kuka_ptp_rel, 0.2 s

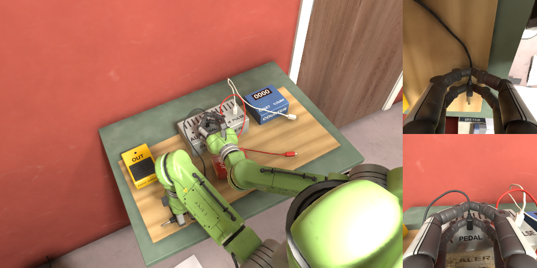R joints -44 3 42 39 78 56 -12, 653 99 120, 99 -7 -12, -7 -100 0, 0, tips 18 -6 144, 18 4 143, -18 11 145, -18 -12 146. L joints 14 -22 64 64 46 -133 34, 447 304 22, 0 6 -100, -100 0 0, 0, tips 19 6 144, 18 -3 143, -18 -11 145, -18 12 145. Torso joints 737. Base. Camera 25 379 956, 56 -23 -80, -47 -88 -8

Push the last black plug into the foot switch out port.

R: SET_thumb({thumb_x 0.0, thumb_y -25.6, thumb_z 12.0})
R: SET_index({index_x 0.0, index_y 33.1, index_z 17.6})
R: SET_middle({middle_x 0.0, middle_y 33.0, middle_z 18.6})
R: SET_ring({ring_x 0.0, ring_y -33.0, ring_z 19.0})
